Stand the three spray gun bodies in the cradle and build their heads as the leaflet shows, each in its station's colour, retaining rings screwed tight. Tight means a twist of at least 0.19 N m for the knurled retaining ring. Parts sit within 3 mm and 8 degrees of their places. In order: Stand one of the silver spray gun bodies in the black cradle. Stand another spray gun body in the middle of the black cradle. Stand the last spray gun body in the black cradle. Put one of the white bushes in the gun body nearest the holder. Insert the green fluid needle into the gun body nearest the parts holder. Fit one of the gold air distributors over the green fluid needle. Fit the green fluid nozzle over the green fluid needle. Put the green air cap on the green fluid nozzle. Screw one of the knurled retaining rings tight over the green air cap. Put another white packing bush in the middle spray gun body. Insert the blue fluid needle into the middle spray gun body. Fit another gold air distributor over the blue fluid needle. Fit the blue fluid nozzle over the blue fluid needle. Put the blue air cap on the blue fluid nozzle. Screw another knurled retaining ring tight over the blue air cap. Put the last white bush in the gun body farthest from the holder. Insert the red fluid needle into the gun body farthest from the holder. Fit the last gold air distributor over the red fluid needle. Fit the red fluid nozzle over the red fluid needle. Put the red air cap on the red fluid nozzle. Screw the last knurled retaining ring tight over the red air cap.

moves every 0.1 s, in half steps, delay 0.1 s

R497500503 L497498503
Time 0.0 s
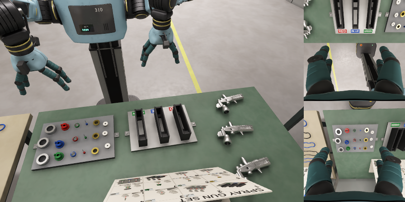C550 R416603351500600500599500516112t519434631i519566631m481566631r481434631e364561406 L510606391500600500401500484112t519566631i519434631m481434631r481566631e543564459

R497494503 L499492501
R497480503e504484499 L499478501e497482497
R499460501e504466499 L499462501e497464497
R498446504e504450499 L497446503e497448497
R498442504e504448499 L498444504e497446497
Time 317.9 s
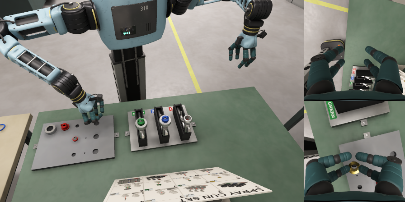C550 R446662363540592497493500400007t519487606i519510605m481516610r481482610e362585400 L603626416502600492531491405049t519533631i519467631m481467631r481533631e598578497

R596406487
R601408487
R604412488
R608418489
R614430489e591464403
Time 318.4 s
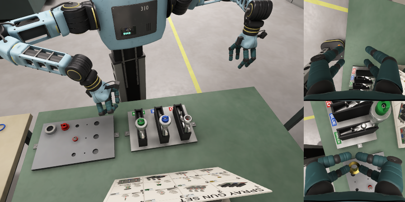C550 R467642360540592498493500400007t519487606i519510605m481516610r481482610e371582384 L603626416502600492531491405049t519533631i519467631m481467631r481533631e598578497

R620444487e603460408
R626458484
R631472485
R633484483
R634492485
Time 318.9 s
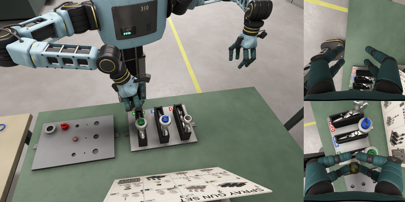C550 R495632356539592498494500400007t519487606i519510605m481516610r481482610e394575364 L603626416502600492531491405049t519533631i519467631m481467631r481533631e598578497

R631496485
R631498485
R633500483e631496488
R633500483
R626506482
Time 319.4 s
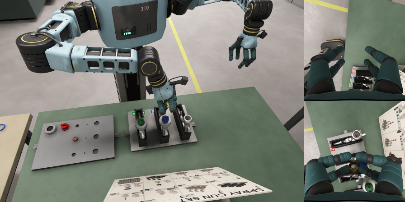C550 R524631353539592498494501400007t519487606i519510605m481516610r481482610e423574356 L603626416502600492531491405049t519533631i519467631m481467631r481533631e598577497

R614514484
R587524487
R551530492
R522528494
R502518496
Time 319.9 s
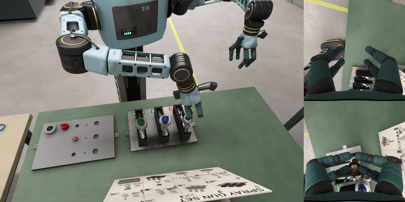C550 R545635350539592498494501400007t519487606i519510605m481516610r481482610e446577358 L603626416502600492531491405049t519533631i519467631m481467631r481533631e598578497

hold
hold
hold
hold
hold
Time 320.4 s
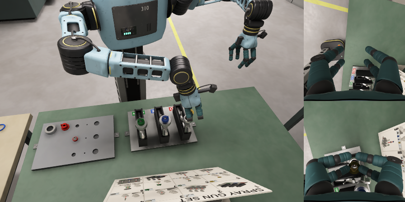C550 R545637350540592497494500400007t519487606i519510605m481516610r481482610e447578358 L603626416502600492531491405049t519533631i519467631m481467631r481533631e598578497

hold
hold
hold
hold
R496498501
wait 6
R496506501
R496516501
R496530501
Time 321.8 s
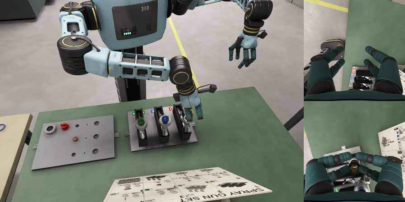C550 R545637350540592497494500400007t519487606i519510605m481516610r481482610e447578358 L603626416502600492531491405049t519533631i519467631m481467631r481533631e598578497

R496536501
R499534501
R499526501
R497520503
R496516501
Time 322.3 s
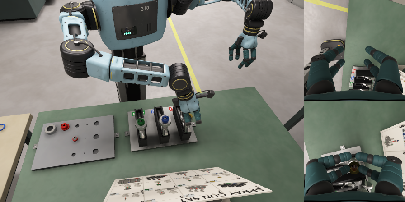C550 R545644350540592498494500400007t519487606i519510605m481516610r481482610e447581358 L603626416502600492531491405049t519533631i519467631m481467631r481533631e598578497

hold
R497504500
hold
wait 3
Rt500499501i500501501m500492494r500509494
Rt500494502i500507503m500499497r500502497
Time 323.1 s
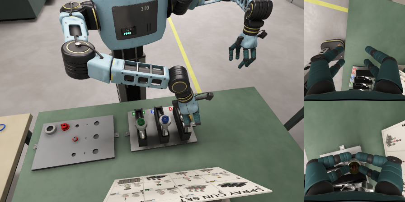C550 R545646350540592497494500400007t519487606i519510605m481516610r481482610e447582358 L603626416502600492531491405049t519533631i519467631m481467631r481533631e598578497

Rt500488504i500514505m500507500r500494500
Rt500488504i500515505m500510501r500491501
Rr500491502
hold
hold
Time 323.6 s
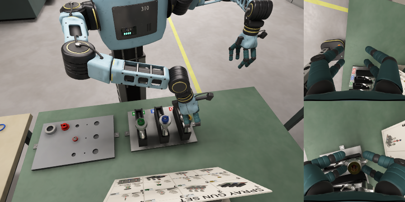C550 R545646350540592497494500400034t519475611i519525610m481525610r481475611e447582358 L603626416502600492531491405049t519533631i519467631m481467631r481533631e598578497

Rr500499500
R496492501
R496480501
R487460501
R470442500500502500500
R439442498501506501500
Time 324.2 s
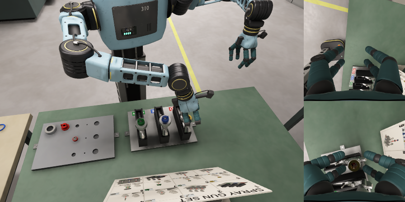C550 R544642349540591497493500400036t519474611i519526611m481526611r481474611e447581358 L603626416502600492531491405049t519533631i519467631m481467631r481533631e598578497

R404462495501510504500
R377484492503512506500
R365498489501512507500
R362502489502512509500e384486502
R363502491502512509500e386488511
